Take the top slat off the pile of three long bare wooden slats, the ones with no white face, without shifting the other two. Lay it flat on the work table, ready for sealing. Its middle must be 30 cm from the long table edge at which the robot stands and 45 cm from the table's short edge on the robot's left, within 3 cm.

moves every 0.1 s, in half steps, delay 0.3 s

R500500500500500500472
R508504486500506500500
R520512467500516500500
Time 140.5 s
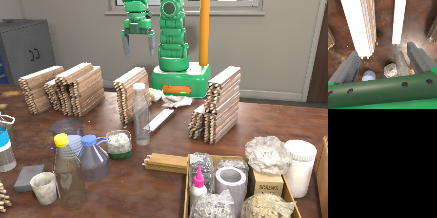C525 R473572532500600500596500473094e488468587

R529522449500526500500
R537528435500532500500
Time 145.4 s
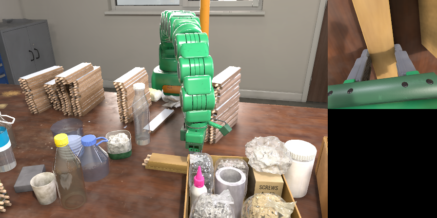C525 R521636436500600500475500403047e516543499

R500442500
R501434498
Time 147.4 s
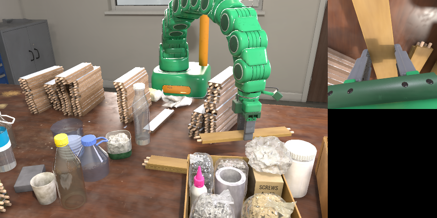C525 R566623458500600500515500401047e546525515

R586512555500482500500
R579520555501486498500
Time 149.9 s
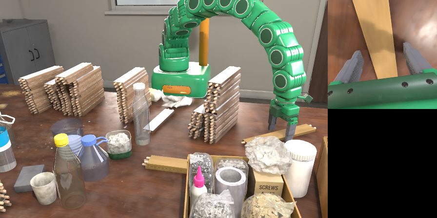C525 R606641485500600500536500407080e578533532

R500402500
R501414498
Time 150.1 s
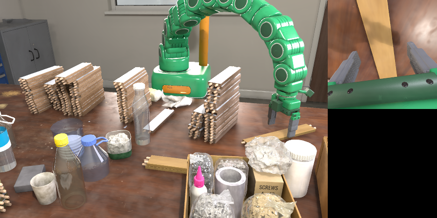C525 R606634485500600500536500407094e578529533

R500436500
R501460498
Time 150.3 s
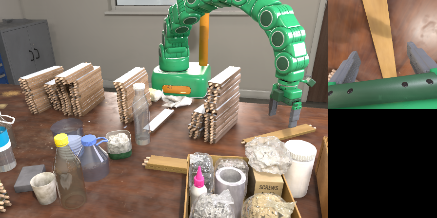C525 R605621485500600500536500407094e576519536

R500482500
hold
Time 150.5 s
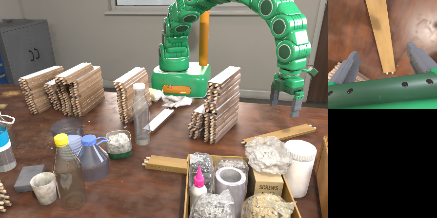C525 R605615485500600500536500407094e576516537

hold
hold
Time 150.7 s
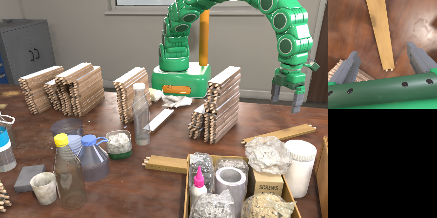C525 R606611485500600500536500407094e575514538

R500498500
hold
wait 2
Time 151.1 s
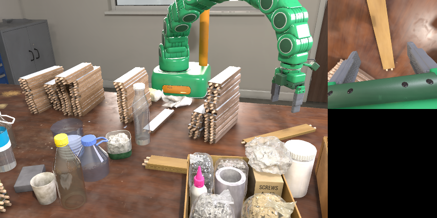C525 R605611485500600500536500407094e575514538

hold
hold
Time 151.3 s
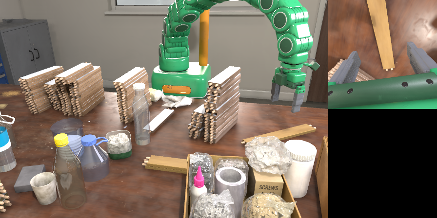C525 R606611485500600500536500407094e575514538

hold
hold
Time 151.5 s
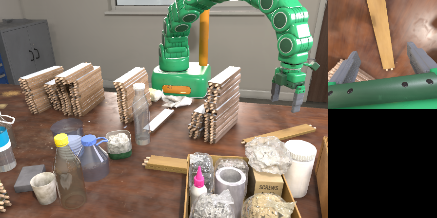C525 R605611485500600500536500407094e575514538

hold
hold
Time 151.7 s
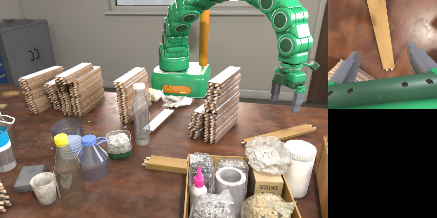C525 R605611485500600500536500407094e575514538

hold
hold
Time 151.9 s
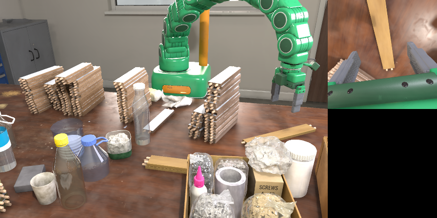C525 R605611485500600500536500407094e575514538

hold
hold
hold
hold
hold
R500500500
done
